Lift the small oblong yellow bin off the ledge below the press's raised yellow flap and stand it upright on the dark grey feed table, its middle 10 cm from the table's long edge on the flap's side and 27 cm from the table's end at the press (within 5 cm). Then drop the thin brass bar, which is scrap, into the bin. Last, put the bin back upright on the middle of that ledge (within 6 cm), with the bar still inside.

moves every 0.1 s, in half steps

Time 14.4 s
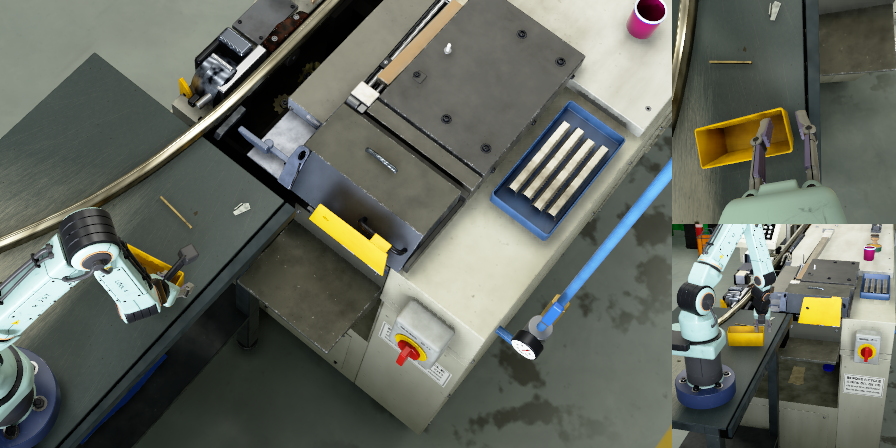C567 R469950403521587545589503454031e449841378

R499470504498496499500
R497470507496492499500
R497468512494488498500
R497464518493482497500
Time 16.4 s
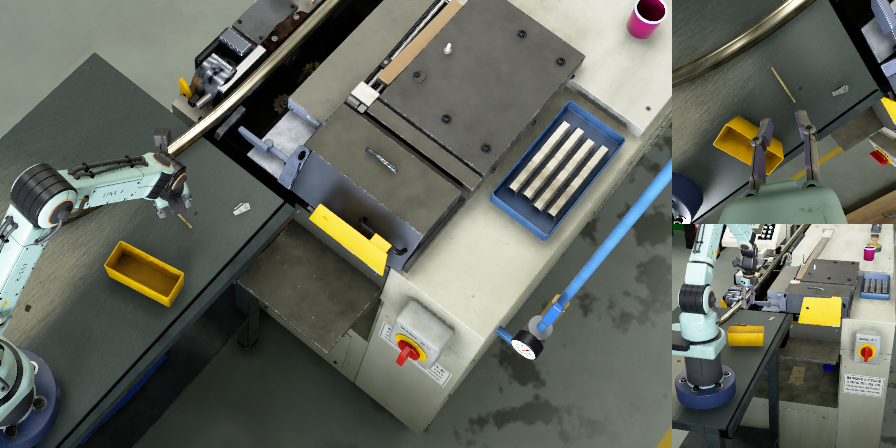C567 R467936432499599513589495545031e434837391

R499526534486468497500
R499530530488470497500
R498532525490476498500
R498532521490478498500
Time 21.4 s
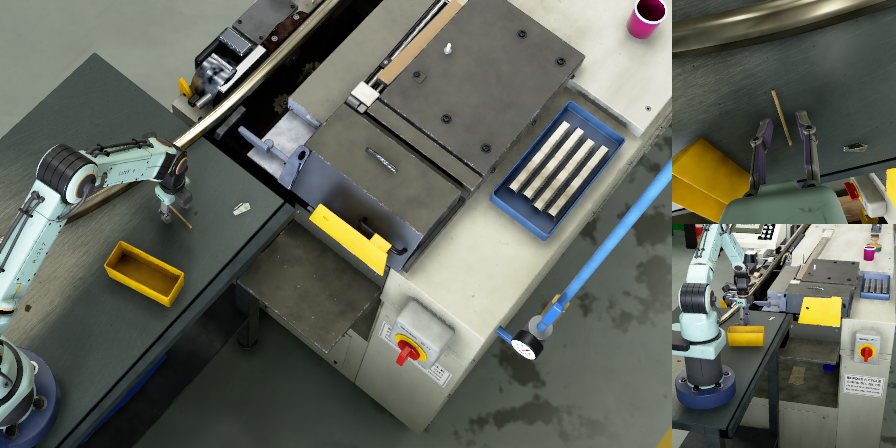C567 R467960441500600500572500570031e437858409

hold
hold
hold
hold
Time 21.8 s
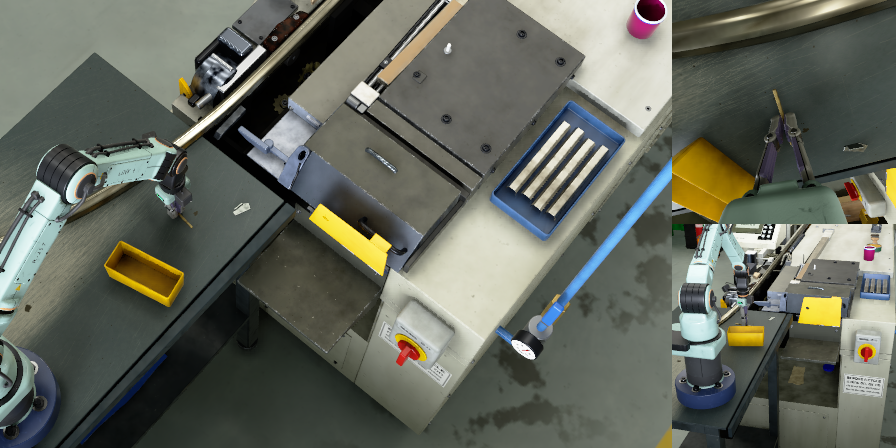C567 R467960441500600500572500570004e437858409

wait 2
R501494498
R503488499
R501478498
R499470497
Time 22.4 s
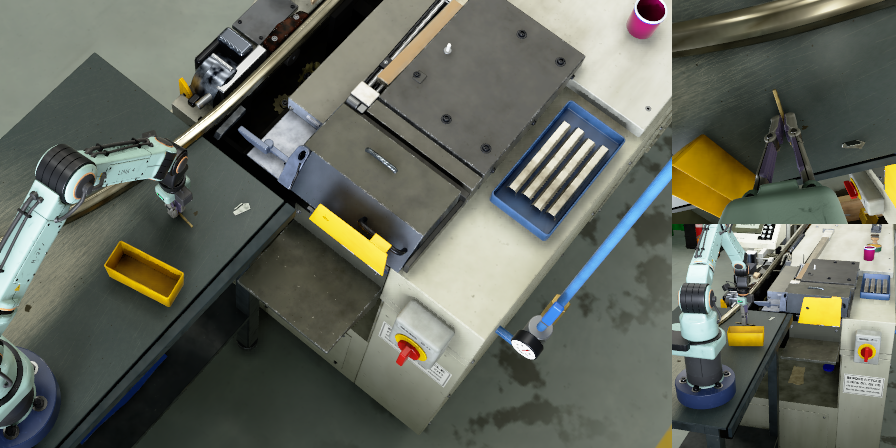C567 R467958440500600500572500570003e437856408

R499460493
R498452488500498500500
R496444483500494500500
R491440479499490502500
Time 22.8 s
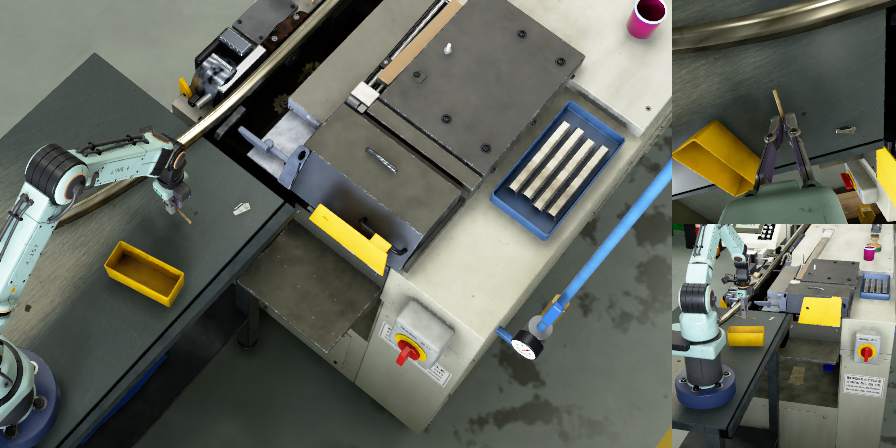C567 R466949439501600500571500571003e434850404

R488440471499484502500
R486444464500482500500
R482452454500480500500
R479462446500480500500
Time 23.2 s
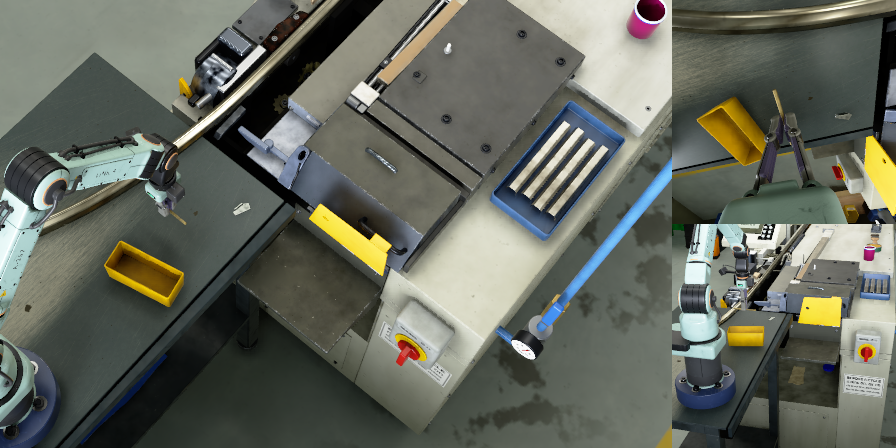C567 R464939432500600500563500578003e430841398

R479478440499480502500
R478490437499480502500
R479502435500480500500
R476510436500482500500
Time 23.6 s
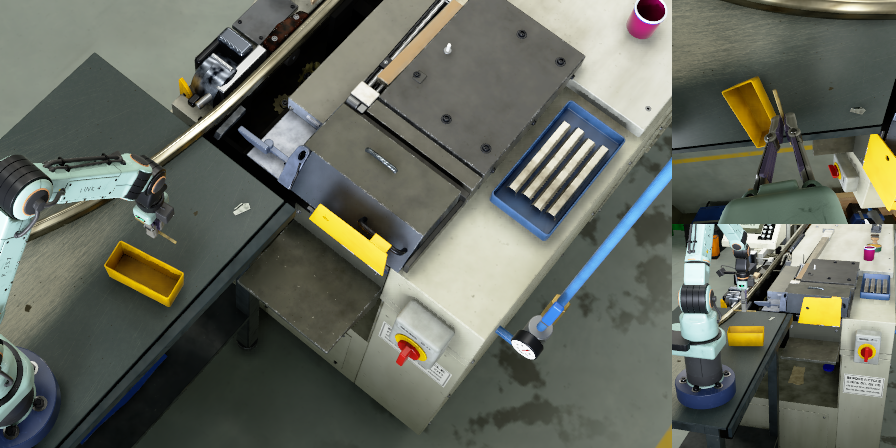C567 R460936421500600500552500586003e426834392

R479522440498486499500
R483536446498490499500
R489546459
R492550473
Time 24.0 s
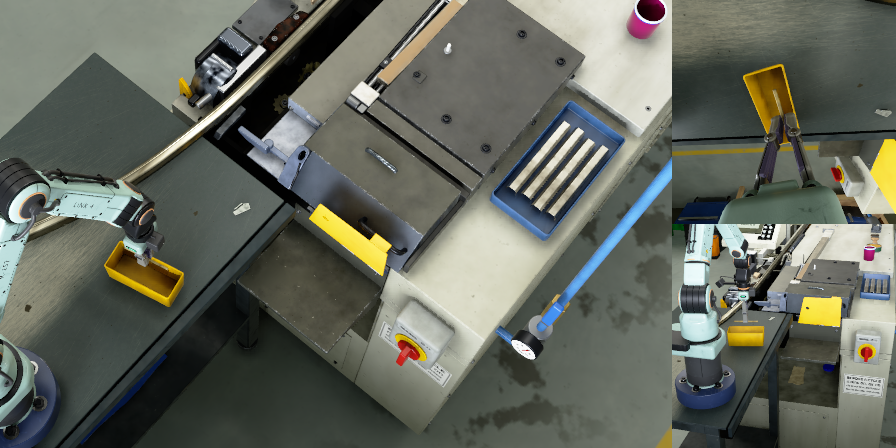C567 R456942410500600500545500589003e427834391

R494546487
R496538494
R499528497
R500520500
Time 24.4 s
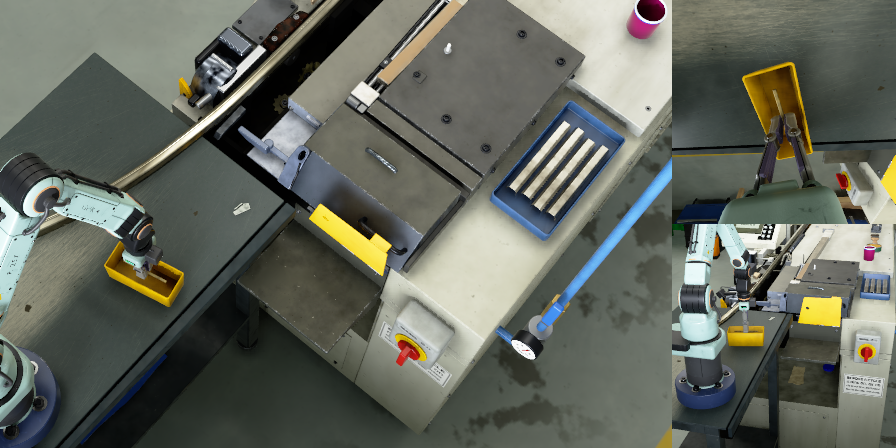C567 R456949409500600500545500589003e430838395

hold
hold
hold
R500500500500500500514
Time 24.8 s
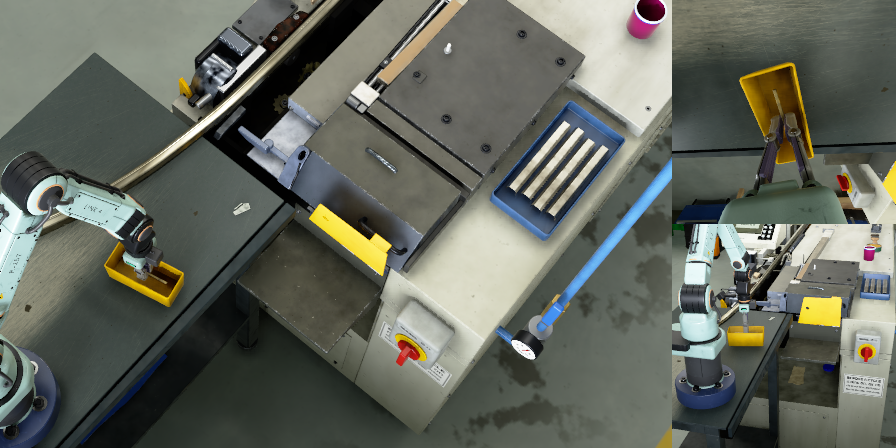C567 R456951409500600500545500589003e430839396

R500500500500500500507
hold
hold
hold
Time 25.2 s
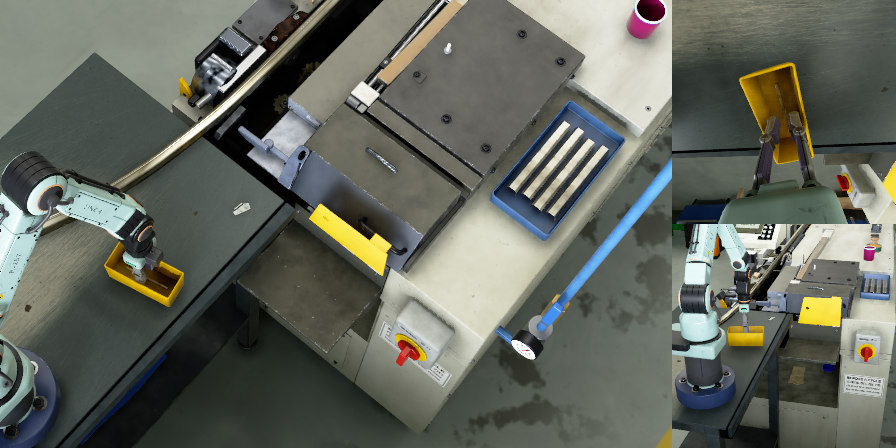C567 R456951409500600500545500589013e430839396

hold
hold
hold
R500492500
R500484500
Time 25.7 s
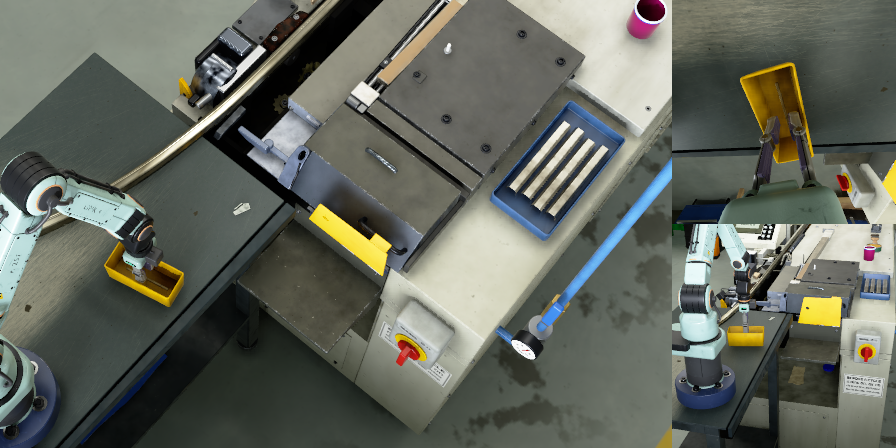C567 R456950409500600500545500589013e430839396

R502476501
R504470500
R504472500
R504476500
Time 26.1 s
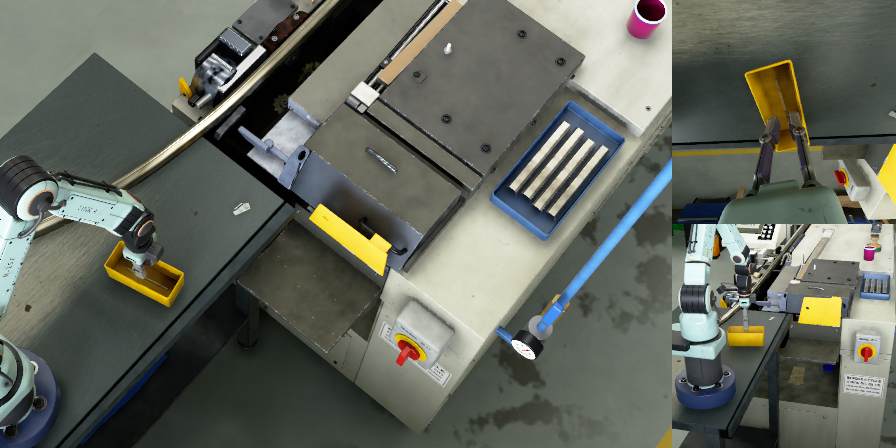C567 R456945409500600500545500589013e428836393

R502486501
hold
hold
hold
R501500498502504501518
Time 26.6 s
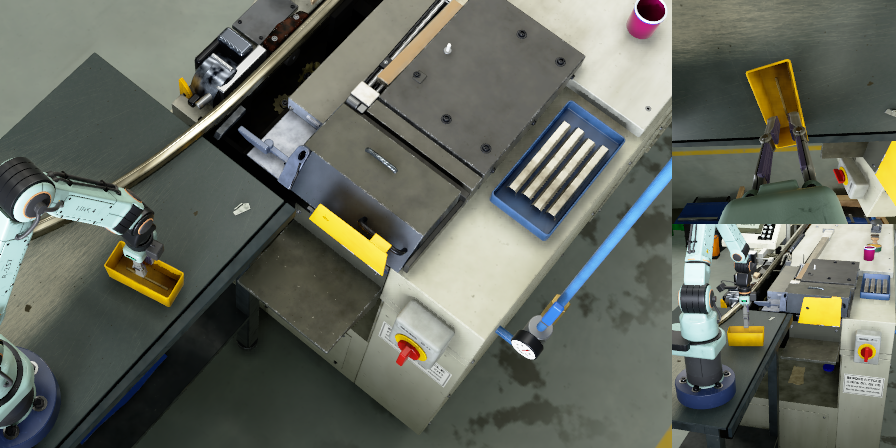C567 R456944409500600500546500589013e428835392

R501500496504508501500
R504500495506516502500
R506500496507522503500
R508500497511530504500
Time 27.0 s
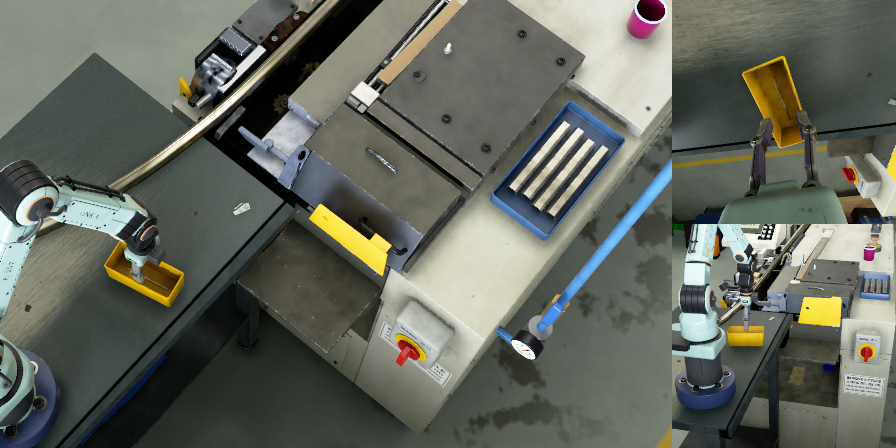C567 R457944408499600504555498583031e429834391

R509500495513534505500
R511500494513538505500
R512498492513540505500
R511498494515540506500
